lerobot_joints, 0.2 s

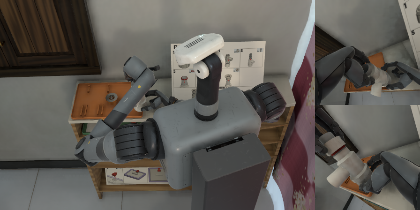R joints 22 31 -55 80 -105 -8 -137, 548 72 61, 19 93 -30, 98 -19 1, 51, tips 17 12 124, 27 80 125, 6 79 125, -14 42 57. L joints 31 34 -40 120 18 -94 56, 552 89 191, -1 -1 -100, -100 0 1, 41, tips 16 -17 124, 26 -74 124, 6 -74 125, -14 -43 57. Torso joints 736. Base. Camera -551 308 1325, 63 -18 -75, -33 -94 -6
{"right_j1.pos": 21.9, "right_j2.pos": 31.5, "right_j3.pos": -54.9, "right_j4.pos": 79.9, "right_j5.pos": -104.9, "right_j6.pos": -7.7, "right_j7.pos": -136.6, "right_grip.pos": 53, "right_thumb_x.pos": 16.8, "right_thumb_y.pos": 12.3, "right_thumb_z.pos": 123.8, "right_index_x.pos": 26.6, "right_index_y.pos": 80.0, "right_index_z.pos": 124.9, "right_middle_x.pos": 5.6, "right_middle_y.pos": 78.8, "right_middle_z.pos": 125.2, "right_ring_x.pos": -13.5, "right_ring_y.pos": 42.5, "right_ring_z.pos": 56.8, "left_j1.pos": 31.0, "left_j2.pos": 33.8, "left_j3.pos": -40.0, "left_j4.pos": 119.9, "left_j5.pos": 18.5, "left_j6.pos": -93.7, "left_j7.pos": 56.5, "left_grip.pos": 42, "left_thumb_x.pos": 16.3, "left_thumb_y.pos": -16.8, "left_thumb_z.pos": 123.6, "left_index_x.pos": 26.0, "left_index_y.pos": -73.9, "left_index_z.pos": 124.4, "left_middle_x.pos": 5.6, "left_middle_y.pos": -73.9, "left_middle_z.pos": 124.8, "left_ring_x.pos": -13.5, "left_ring_y.pos": -42.6, "left_ring_z.pos": 56.5, "t1.pos": 736.4, "forward.pos": 0.0, "left.pos": 0.0, "turn_left.pos": 0.0}

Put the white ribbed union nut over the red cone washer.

{"right_j1.pos": 21.9, "right_j2.pos": 31.5, "right_j3.pos": -54.9, "right_j4.pos": 80.0, "right_j5.pos": -104.9, "right_j6.pos": -7.8, "right_j7.pos": -136.6, "right_grip.pos": 37, "right_thumb_x.pos": 20.7, "right_thumb_y.pos": 50.2, "right_thumb_z.pos": 113.8, "right_index_x.pos": 26.6, "right_index_y.pos": 61.2, "right_index_z.pos": 121.9, "right_middle_x.pos": 4.6, "right_middle_y.pos": 61.5, "right_middle_z.pos": 120.8, "right_ring_x.pos": -13.3, "right_ring_y.pos": 41.7, "right_ring_z.pos": 57.3, "left_j1.pos": 30.6, "left_j2.pos": 33.7, "left_j3.pos": -40.4, "left_j4.pos": 119.6, "left_j5.pos": 17.9, "left_j6.pos": -93.0, "left_j7.pos": 56.7, "left_grip.pos": 27, "left_thumb_x.pos": 20.7, "left_thumb_y.pos": -53.0, "left_thumb_z.pos": 112.5, "left_index_x.pos": 24.0, "left_index_y.pos": -54.4, "left_index_z.pos": 119.4, "left_middle_x.pos": 5.6, "left_middle_y.pos": -54.4, "left_middle_z.pos": 118.3, "left_ring_x.pos": -13.4, "left_ring_y.pos": -42.7, "left_ring_z.pos": 56.4, "t1.pos": 736.4, "forward.pos": 0.0, "left.pos": 0.0, "turn_left.pos": 0.0}
